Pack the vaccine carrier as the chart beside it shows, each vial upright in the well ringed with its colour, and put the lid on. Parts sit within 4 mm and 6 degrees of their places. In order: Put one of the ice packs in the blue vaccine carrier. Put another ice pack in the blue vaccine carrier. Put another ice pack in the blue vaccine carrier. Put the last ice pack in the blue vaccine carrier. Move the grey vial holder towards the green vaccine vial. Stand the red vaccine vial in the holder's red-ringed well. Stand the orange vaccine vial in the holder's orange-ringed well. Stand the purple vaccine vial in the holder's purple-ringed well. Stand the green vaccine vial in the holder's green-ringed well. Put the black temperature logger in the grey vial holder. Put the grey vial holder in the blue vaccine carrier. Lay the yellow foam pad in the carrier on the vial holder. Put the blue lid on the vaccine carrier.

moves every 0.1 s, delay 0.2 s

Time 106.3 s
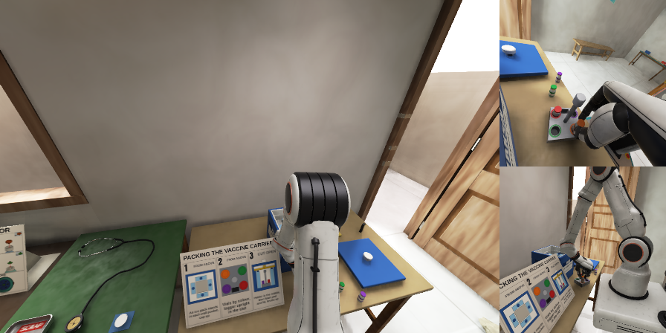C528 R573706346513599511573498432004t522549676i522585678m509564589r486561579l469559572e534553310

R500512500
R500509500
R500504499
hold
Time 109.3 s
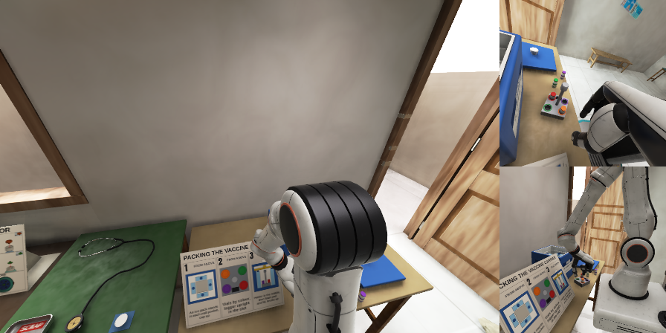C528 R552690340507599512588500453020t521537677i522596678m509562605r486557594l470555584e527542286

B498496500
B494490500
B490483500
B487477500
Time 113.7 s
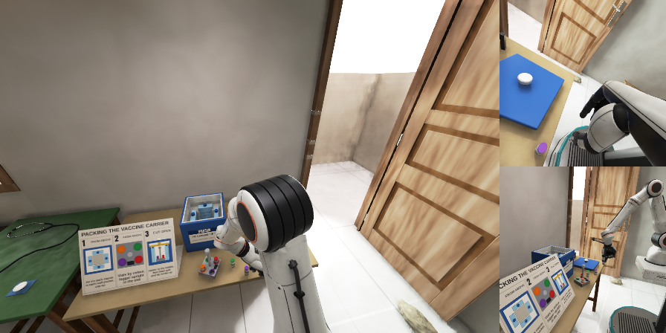C528 R510695365500600503600499509020t521537677i522596678m509562605r486557594l470555585e509551301

R477519514499490501500
R488518508500495501500
R496515503
R501508499501499502500
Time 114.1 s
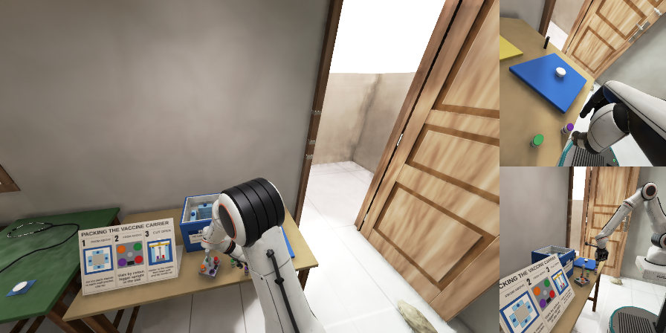C528 R497703372501600500596499528020t521537677i522596678m509562605r486557594l470555585e501557307

R501502499
hold
hold
hold
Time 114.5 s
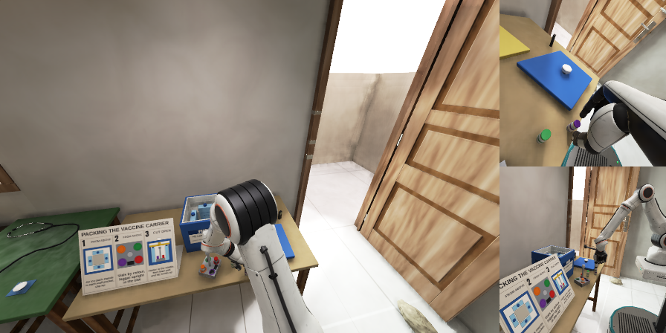C528 R497706373499600500596500529020t521537677i522596678m509562605r486557594l470555585e501558308

hold
hold
R502499500
hold
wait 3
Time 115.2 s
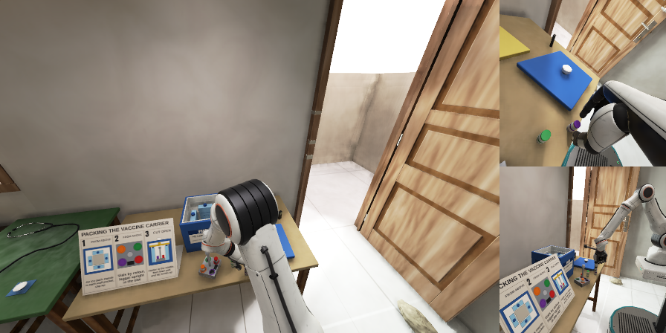C528 R497706373499600500596501529020t521537677i522596678m509562605r486557594l470555585e501557308

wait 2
R504506500
R507513501t500503500i499498500
R505514500t500505500i499496500
R502510500i499495500
R501505499t500504500i500495500
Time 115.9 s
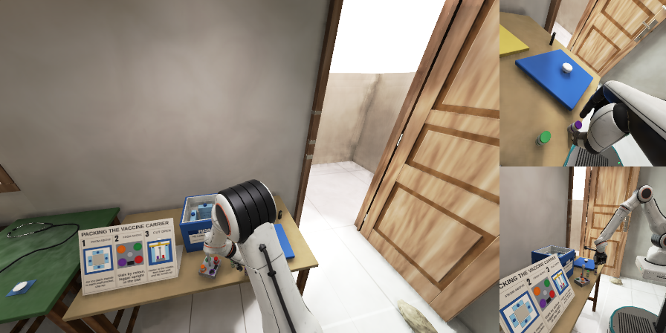C528 R499710373499600500596501529017t521540677i521595678m509562605r486557594l470555585e500560311

R501501499t500504500i501495500
Rt500504500i501494500
Rt500504500i501494500
Rt500504500i500495500
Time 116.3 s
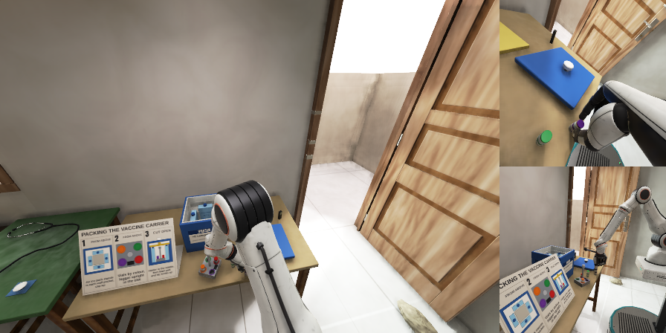C528 R499712373499600500596501529007t521546677i522587678m509562605r486557594l470555585e499560312

Rt500504500i500494500
Rt500503499i500497499r500500499
Rt500506498i501493498m500500497r500501497l500501497
Rt501510497i502491496m500499495r500500496l501501496
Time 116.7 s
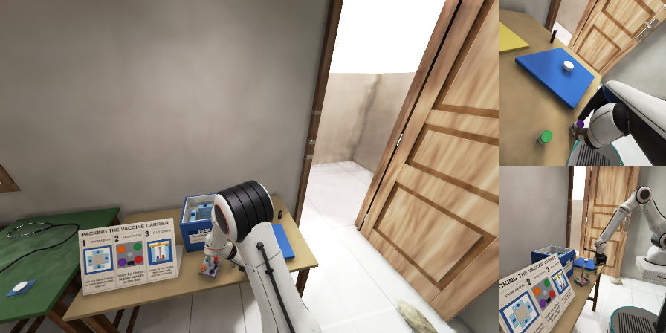C528 R499712373499600501596501529005t521547677i522585679m509562605r486557594l470555585e499560312

Rr500500496
Rt501511497i502490497m500500495r500500496l501501496
Rm500500495r500500496
R501498499r500500496l501501497
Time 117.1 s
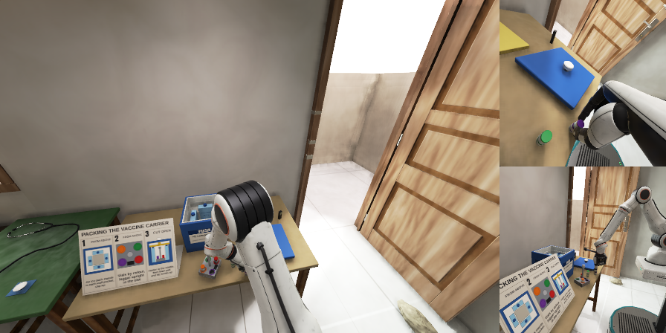C528 R499712373499600500596501529003t522548676i523584678m509562599r486557588l470557579e499560312

R501490499i501490497m500500496r500501496l500501497
R499480499m500500496r500501496l500501497
R490472499500498500500
R479470499500495500500m500500496r499501496l500501497
